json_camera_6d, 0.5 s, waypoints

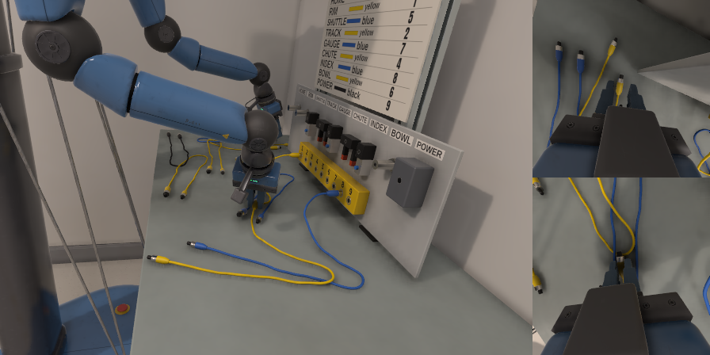R -24 55 761, -4 63 78, 98 17 -8, 13. L 35 -164 1191, 26 80 54, 47 39 -79, 27. Base. Camera 362, 12 -92 -38
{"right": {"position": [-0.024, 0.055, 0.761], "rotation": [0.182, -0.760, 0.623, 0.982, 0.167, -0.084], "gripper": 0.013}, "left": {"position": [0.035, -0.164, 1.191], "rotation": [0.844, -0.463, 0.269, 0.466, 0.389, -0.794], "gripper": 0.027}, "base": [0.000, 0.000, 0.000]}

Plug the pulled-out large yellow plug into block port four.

{"right": {"position": [-0.023, 0.050, 0.759], "rotation": [0.185, -0.754, 0.630, 0.982, 0.162, -0.093], "gripper": 0.000}, "left": {"position": [0.036, -0.163, 1.192], "rotation": [0.845, -0.462, 0.269, 0.466, 0.390, -0.794], "gripper": 0.027}, "base": [0.001, 0.000, 0.000]}
